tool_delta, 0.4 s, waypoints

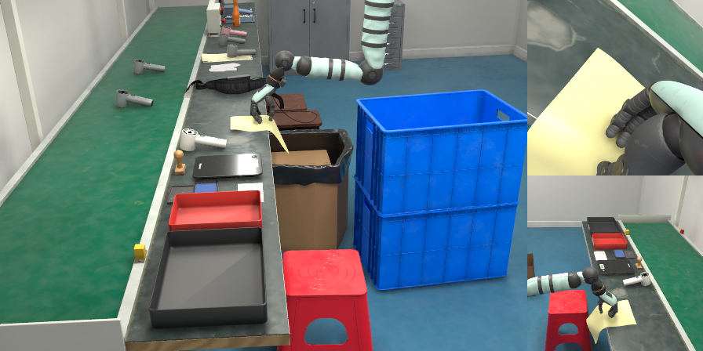R -23 774 2207, 15 99 0, -99 15 0, 26, tips 15 27 124, 22 69 125, 5 67 125, -13 67 122, -32 68 109. Base. Camera 792, -2 42 91, 100 4 0

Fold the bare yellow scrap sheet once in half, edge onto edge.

R500498503501500500498t500500500i500495499m500500500r500500500l500500500 B500500500
